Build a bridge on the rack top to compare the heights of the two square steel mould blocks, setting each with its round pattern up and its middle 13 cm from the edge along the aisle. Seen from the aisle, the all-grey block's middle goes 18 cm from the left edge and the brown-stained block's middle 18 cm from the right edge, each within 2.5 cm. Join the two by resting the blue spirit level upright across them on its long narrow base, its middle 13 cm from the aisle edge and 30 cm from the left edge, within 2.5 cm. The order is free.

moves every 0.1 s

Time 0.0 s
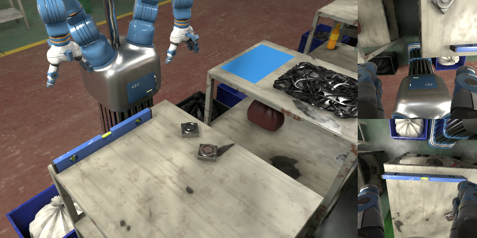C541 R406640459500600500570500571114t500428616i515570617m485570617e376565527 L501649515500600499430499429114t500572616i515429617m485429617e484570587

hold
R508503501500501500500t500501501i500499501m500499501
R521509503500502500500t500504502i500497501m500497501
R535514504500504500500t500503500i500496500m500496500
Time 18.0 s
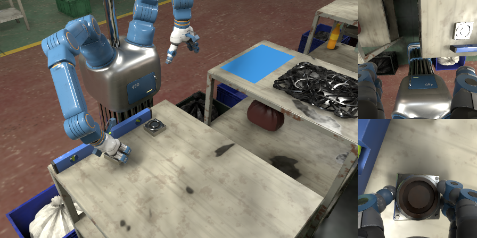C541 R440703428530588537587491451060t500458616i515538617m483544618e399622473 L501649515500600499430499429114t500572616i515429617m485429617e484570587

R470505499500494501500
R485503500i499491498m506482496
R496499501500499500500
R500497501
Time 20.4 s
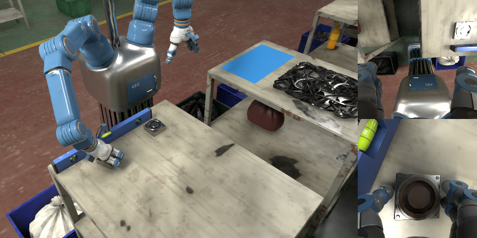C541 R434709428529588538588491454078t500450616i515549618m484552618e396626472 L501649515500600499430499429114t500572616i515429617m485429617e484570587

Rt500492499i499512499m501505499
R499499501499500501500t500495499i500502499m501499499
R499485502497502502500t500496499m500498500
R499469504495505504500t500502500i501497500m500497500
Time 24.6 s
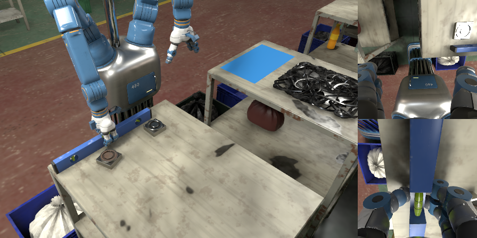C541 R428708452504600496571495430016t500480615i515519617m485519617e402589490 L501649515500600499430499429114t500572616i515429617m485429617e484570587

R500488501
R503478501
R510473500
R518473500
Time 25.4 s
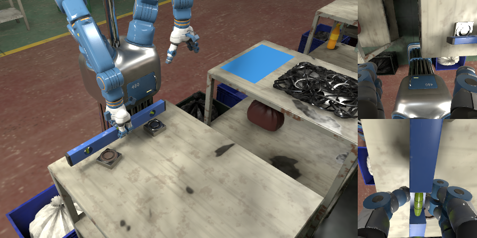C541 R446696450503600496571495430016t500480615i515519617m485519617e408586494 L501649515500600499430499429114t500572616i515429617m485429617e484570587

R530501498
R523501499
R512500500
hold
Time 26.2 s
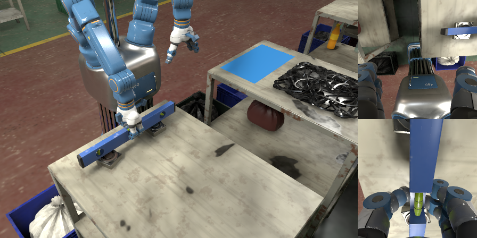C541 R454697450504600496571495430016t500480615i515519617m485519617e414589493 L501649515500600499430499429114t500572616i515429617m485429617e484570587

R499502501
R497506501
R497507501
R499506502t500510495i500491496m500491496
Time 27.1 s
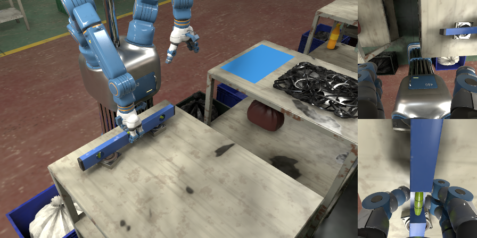C541 R453701450504600496571494430020t500478615i515521618m485521617e415591492 L501649515500600499430499429114t500572616i515429617m485429617e484570587

Rt500494500i500506500m500506500
Rt500490500i500510500m500510500
R499500500t500491501
hold
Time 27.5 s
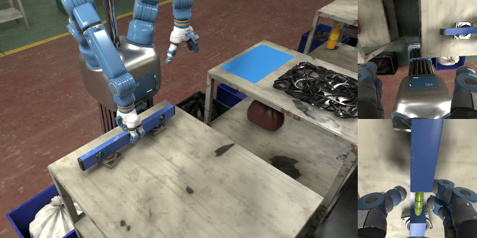C541 R453701450504600496571495430035t500471615i515528617m485528617e415591492 L501649515500600499430499429114t500572616i515429617m485429617e484570587

R500500500
R500501500
Rt500499500
hold
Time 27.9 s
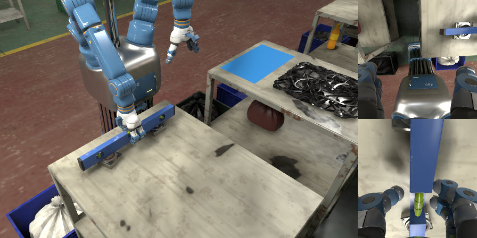C541 R453701450504600496571495430041t500468616i515531617m485532617e415591492 L501649515500600499430499429114t500572616i515429617m485429617e484570587

R500500500
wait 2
R500486501
R500471502t500496500i500503500m500503500
R499458504
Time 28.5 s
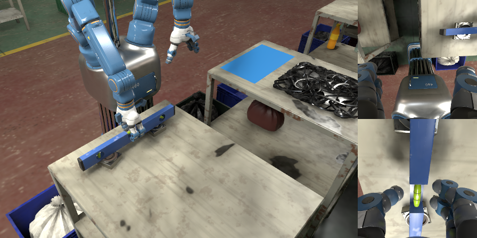C541 R454695450504600496571494430042t500467616i515532617m485532617e413588494 L501649515500600499430499429114t500572616i515429617m485429617e484570587

R496451507i500503500
R492451513t500495500i500505500m500505500
R489455518t500497500i500503500m500503500
R488462518t500495500i500506500m500506500
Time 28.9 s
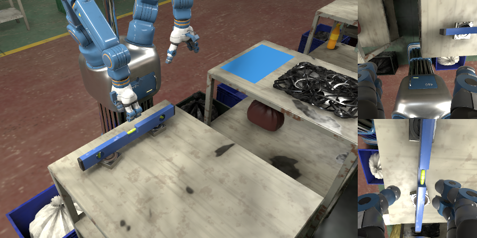C541 R450674455504600496571494430051t500462616i515536617m485536617e404576504 L501649515500600499430499429114t500572616i515429617m485429617e484570587

R490470516t500496500
R495484509
R499495503
hold
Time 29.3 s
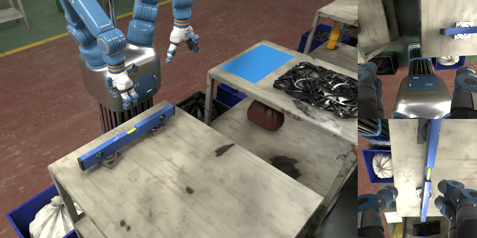C541 R448666460504600496571494430059t500459616i515540617m485540617e399572509 L501649515500600499430499429114t500572616i515429617m485429617e484570587

hold
hold
hold
hold
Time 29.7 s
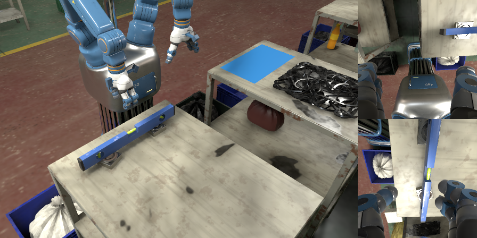C541 R448666460504600496571495430059t500458616i515540617m485540617e399572509 L501649515500600499430499429114t500572616i515429617m485429617e484570587

hold
hold
hold
hold
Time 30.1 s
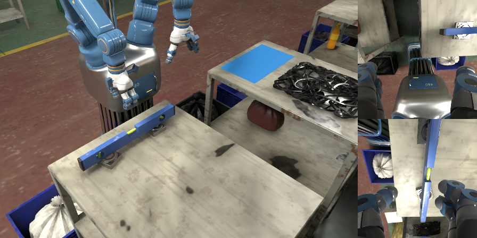C541 R448666460504600496571495430059t500458616i515540617m485540617e399572509 L501649515500600499430499429114t500572616i515429617m485429617e484570587

hold
hold
hold
hold
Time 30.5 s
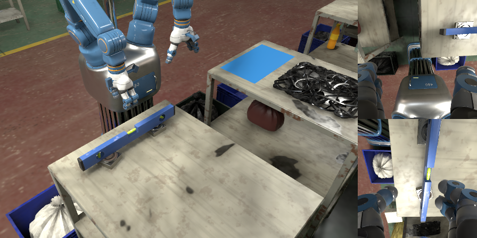C541 R448666460504600496571495430059t500458616i515540617m485540617e399572509 L501649515500600499430499429114t500572616i515429617m485429617e484570587

hold
hold
hold
hold
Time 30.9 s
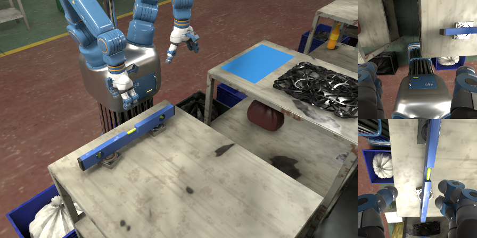C541 R448666460504600496571495430059t500458616i515540617m485540617e399572509 L501649515500600499430499429114t500572616i515429617m485429617e484570587

done
